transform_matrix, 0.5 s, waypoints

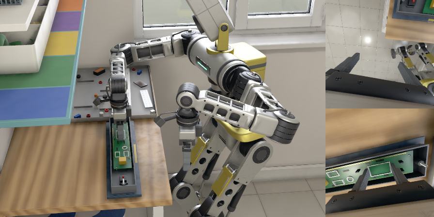R 435 -50 43, 1 0 -100, -29 -96 0, 60. L 358 380 199, 0 0 -100, -42 -91 0, 110. Base. Camera 894 1469 1075, -33 -80 -51, -92 39 -1
right matrix: 0.958 -0.285 0.011 0.435 -0.285 -0.959 0.000 -0.050 0.010 -0.003 -1.000 0.043; gripper: 0.060
left matrix: 0.906 -0.424 -0.002 0.358 -0.424 -0.906 -0.001 0.380 -0.001 0.002 -1.000 0.199; gripper: 0.110
base: 0.000 0.000 0.000

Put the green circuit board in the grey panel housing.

right matrix: 0.960 -0.280 0.009 0.436 -0.280 -0.960 0.004 -0.049 0.007 -0.007 -1.000 0.038; gripper: 0.050
left matrix: 0.906 -0.424 -0.002 0.358 -0.424 -0.906 -0.001 0.380 -0.002 0.002 -1.000 0.199
